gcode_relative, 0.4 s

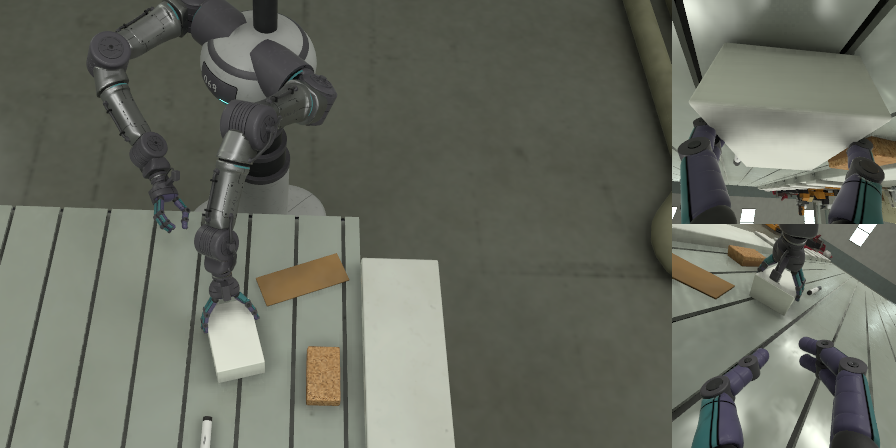R 380 173 79, 33 90 -29, 86 -16 49, 22, tips 0 -17 96, 8 16 96, -8 16 96. L 435 393 43, 25 44 -86, -87 49 0, 83, tips 0 52 95, 8 -49 96, -8 -46 96. Camera 880 985 1447, -44 -36 -82, -70 71 7

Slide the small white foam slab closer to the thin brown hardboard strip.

T1 G91 G1 X0.0 Y0.0 Z0.0 A0.0 B0.0 C0.0 S22.4
T2 G91 G1 X-16.0 Y-45.5 Z-0.1 A0.1 B-0.1 C12.0 S73.2
